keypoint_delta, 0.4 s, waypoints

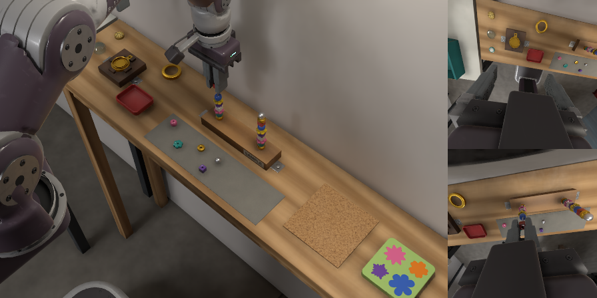R -52 837 793, 0 100 0, 75 0 -66, 13. L -271 718 938, 0 100 0, 72 0 -69, 94. Base. Camera 976, -4 80 60, 100 5 0

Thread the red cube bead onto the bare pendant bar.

R501519500488499509510499489 L500500500500500500500500500 B500500500
